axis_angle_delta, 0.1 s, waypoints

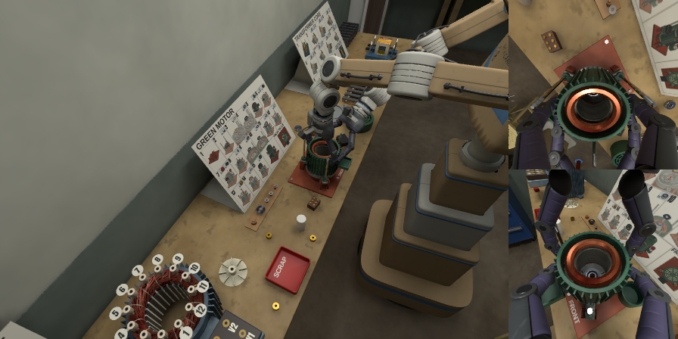R 492 186 126, 45 67 -58, 83 -56 -1, 102, tips 0 -60 146, 0 59 147. L 511 217 131, -2 -4 -100, 83 -56 1, 102, tips 0 59 147, 0 -59 147. Base. Camera 383 916 862, 32 -57 -76, -91 -40 -9

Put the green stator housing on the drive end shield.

right position: -0.1 0.0 -0.4; rotation: -0.91 0.19 -0.37 0.5; gripper: 8.8; thumb: 0.0 0.9 0.0; index: 0.0 -1.7 0.0
left position: -0.2 -0.1 -0.5; rotation: 0.43 0.76 -0.48 0.1; gripper: 8.8; thumb: 0.0 -1.0 0.0; index: 0.0 1.6 0.0
base: 0.0 0.0 0.0
